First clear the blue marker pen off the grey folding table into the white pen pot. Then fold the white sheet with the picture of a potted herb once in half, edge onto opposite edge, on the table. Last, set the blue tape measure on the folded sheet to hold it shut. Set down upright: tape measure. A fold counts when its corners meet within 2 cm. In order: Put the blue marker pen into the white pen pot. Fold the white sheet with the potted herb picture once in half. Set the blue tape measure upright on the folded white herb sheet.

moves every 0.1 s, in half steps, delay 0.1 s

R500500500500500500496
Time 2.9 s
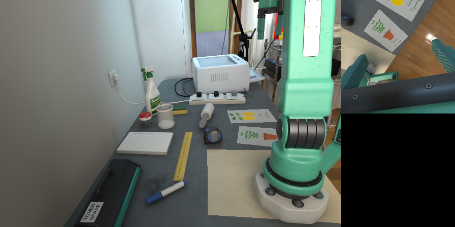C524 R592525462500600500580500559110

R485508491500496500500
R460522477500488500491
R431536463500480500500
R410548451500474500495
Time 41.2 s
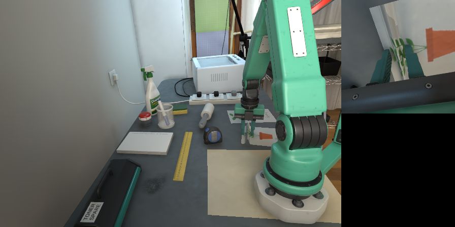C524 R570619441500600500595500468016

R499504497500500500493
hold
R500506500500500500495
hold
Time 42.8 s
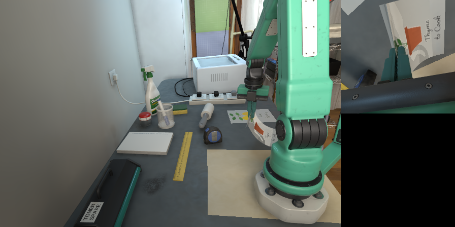C524 R573597443500600501588500452002

R489424533508546502500
R486446531508546502500
R484462530510544502500
R484476530510544502500
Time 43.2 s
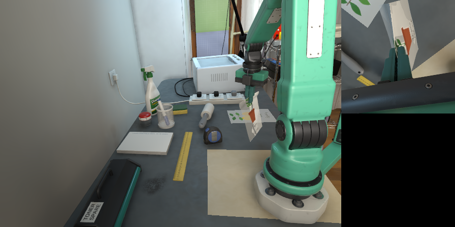C524 R571584448500600506572504430002

R484486530511544505500
R482492529511544505500
R482496529513544506500
R482500529512544508500
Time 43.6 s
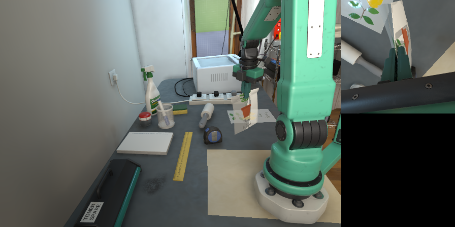C524 R568581453500599512551511414002

R482502529512544508500
R480502528511544510500
R481504526513544510500
R483512512511540510500
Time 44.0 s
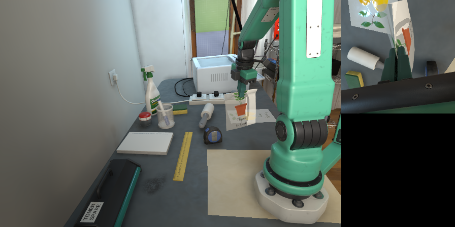C524 R565581458499598519525519405002

R488522492507532508500
R494524460497520505500
R499522436487510500500
R503520428472502498500
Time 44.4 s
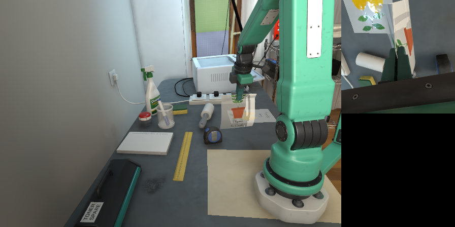C524 R563585456498598522507522403002

R504522434461500497500
R505522447455500497500
R504524458453500496500
R502526468453500496500
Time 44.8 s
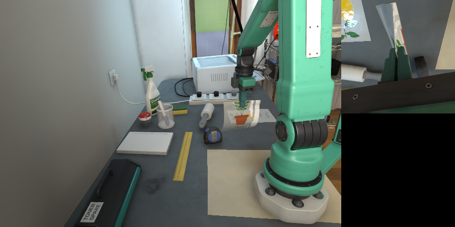C524 R564588445500600500507500400002

R501528474453500496500
R500530480453500496500
R501532487453500496500
R501536494453500496500
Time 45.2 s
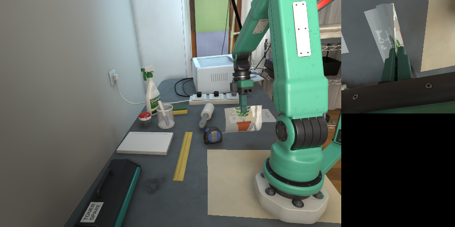C524 R564593440502596472506472404002

R501540503455500497500
R500548513461500497500
R499556526470500499500
R497558539487500499500
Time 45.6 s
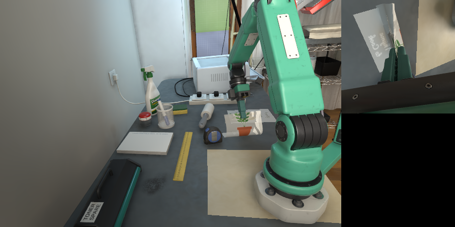C524 R564601441504585448506448415002

R496552542502500501500
R498534532509500500500
R499518517
R499506506
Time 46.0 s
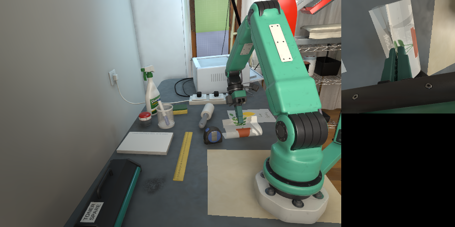C524 R564609448504585447506447415002

hold
hold
R497496488500498500500
R494494475502496501500
R493496477
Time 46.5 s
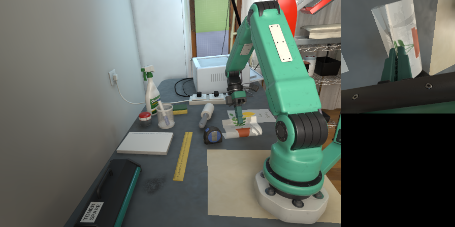C524 R564609448504585448506447415002

hold
hold
hold
R501506503512504499500
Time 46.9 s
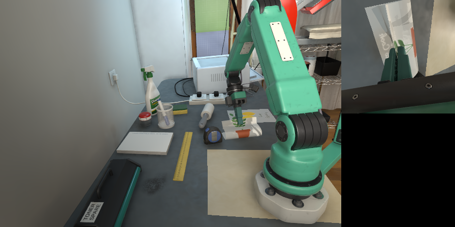C524 R563608445504586449507448415002

R500514504525506498500
R500520504536508499500
R500522504541506502500
R501522503543502502500
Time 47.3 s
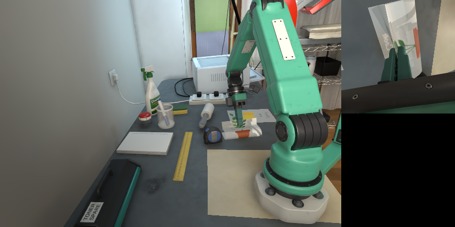C524 R563611445503591459504458409002

R501522503542500504500
R499528502539500503500
R499534502536500503500
R499538502530500503500
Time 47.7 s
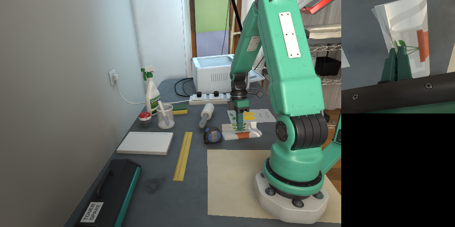C524 R563615446501598483504483402002

R500532500522500501500
R502520496513500501500
R502512492504500500510
R501512487
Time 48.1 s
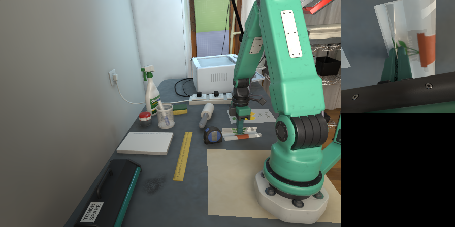C524 R563619446500600498504498400002

R501512483498500499520
R501512478
R501512483
hold
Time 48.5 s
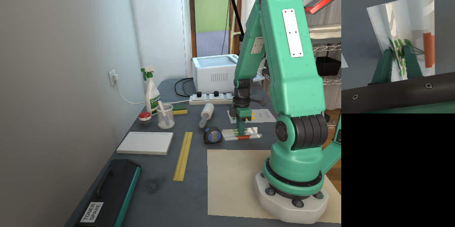C524 R563619444500600500504500400022

hold
hold
R500512487496500500509
R501512483496500500518
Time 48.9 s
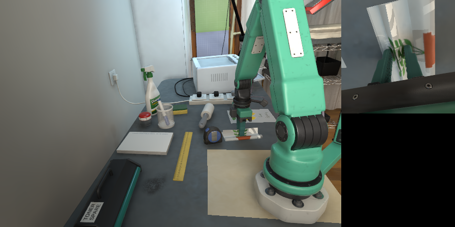C524 R563619443500600500504500400022

R500512480
R500512485498500499510
R500512482
R501512483496500500509
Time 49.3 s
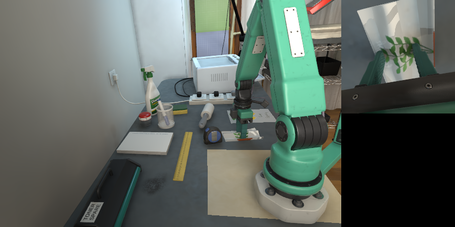C524 R563619441500600500504500400048

R500512480
R501512483
R501512483
hold
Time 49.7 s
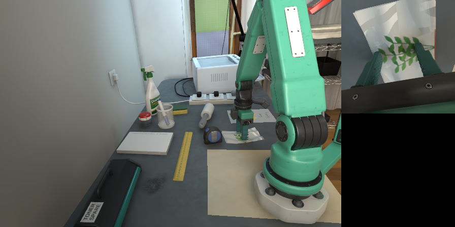C524 R563619439500600500504500400057

hold
hold
R500482491
R500452491
R490416498
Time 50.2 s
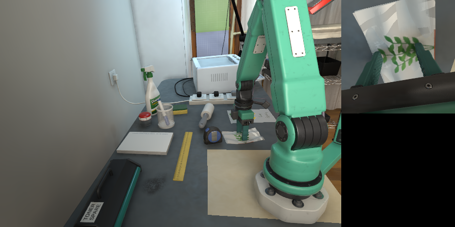C524 R563619438500600499504499400057

R479396497500498500500
R457392493502496501500
R434402489502494501500
R410426485500492500500
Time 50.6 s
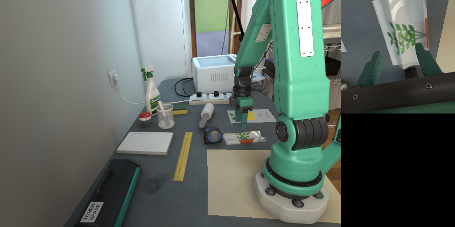C524 R560603437500600499505499400057

R394448481500490500500
R382468478500488500500
R381476480500488500500
R394484481500490500500
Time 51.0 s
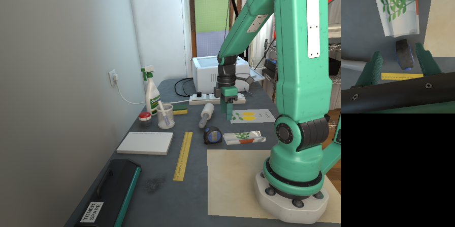C524 R543592435500600500511500401057

R416490485500492500500
R450494490
hold
R494500499
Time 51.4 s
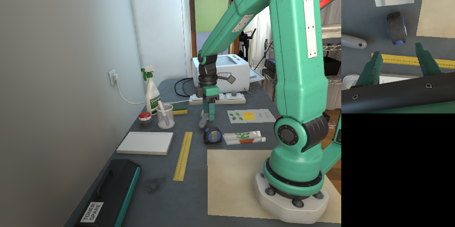C524 R527589432500600499516499401057

hold
hold
R512524503
R524546505
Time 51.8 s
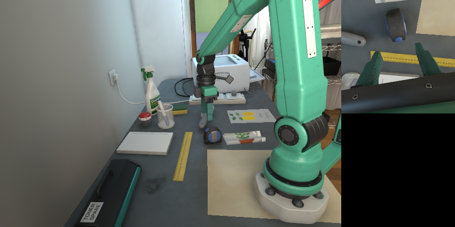C524 R526589432500600500516500401057

R531568505500498500500
R524574505
R517574501502498501500
R509566500
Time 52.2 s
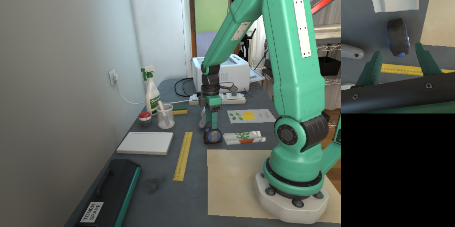C524 R531601433500600500517500401057

R503552499
R500536500
R500520500
hold
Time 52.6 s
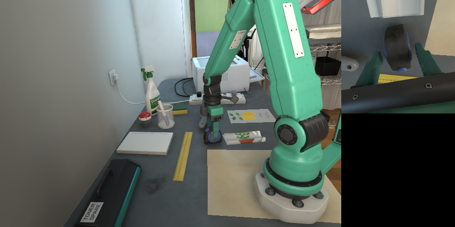C524 R531610432500600500517500401057

hold
hold
R500500500500500500460
R500500500500500500460
R500500500500500500460
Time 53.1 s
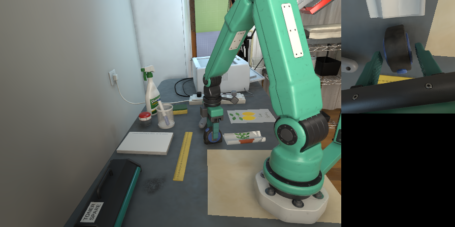C524 R531610432500600500517500401051

R499500502500500500468
hold
hold
hold
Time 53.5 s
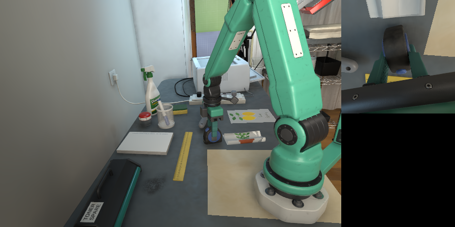C524 R531610433500600500517500401032

hold
R508468502
R523440502500502500500
R556428508500506500500
R589442513500512500500
R615470518500514500500
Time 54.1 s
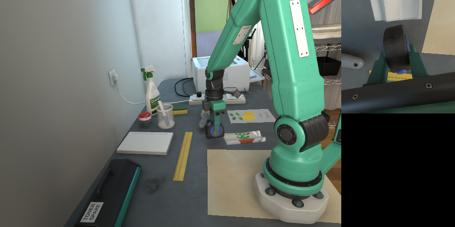C524 R535603433500600500516500401032

R626492519500516500500
R615504518500514500500
R593508513500512500500
R558506509
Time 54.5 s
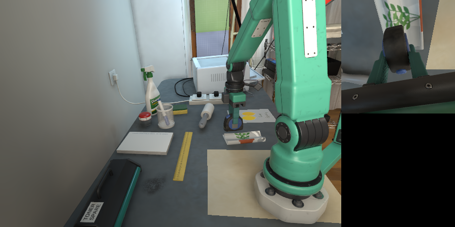C524 R555599436500600500507500400032

R527502504
hold
hold
hold
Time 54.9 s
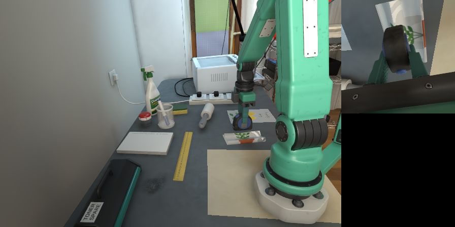C524 R563600437500600500504500400032

R501516503
R500532504
R500542504498500499500
R500540504
R501534503
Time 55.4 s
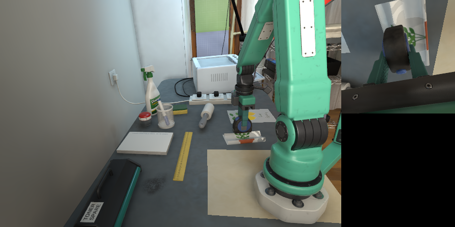C524 R563604438500600500504500400032

R500526500
R500516500
R500508500500500500526
hold
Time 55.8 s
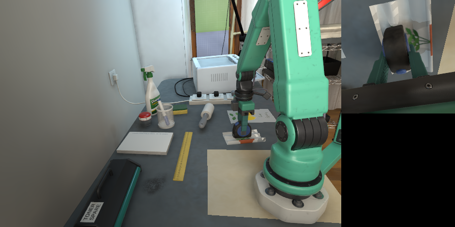C524 R563610438500600500504500400032

hold
hold
hold
hold
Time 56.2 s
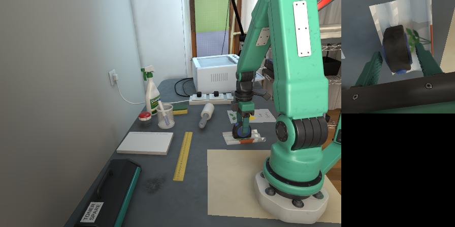C524 R563610438500600500504500400058

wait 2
R500476500
R500452500
R499426497
R501414494
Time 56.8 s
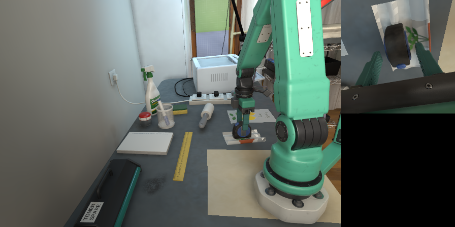C524 R563605438500600500504500400058

R500406485
R502406477
R503420475
R501438478
